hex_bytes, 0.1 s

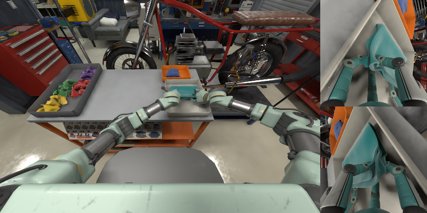R 249 579 550, -25 64 73, 21 77 -61, 13, tips 0 -9 145, 10 15 148, -10 14 148. L 110 578 549, 22 64 73, 19 -77 61, 14, tips 0 10 145, 10 -15 148, -10 -13 148. Base. Head 0 52. Camera 1488, 0 79 61, 100 0 0

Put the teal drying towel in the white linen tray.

800800800800800800FFF80074E84D800800800800800800800800800800800800FFF800800800800800800800800800800800800800800
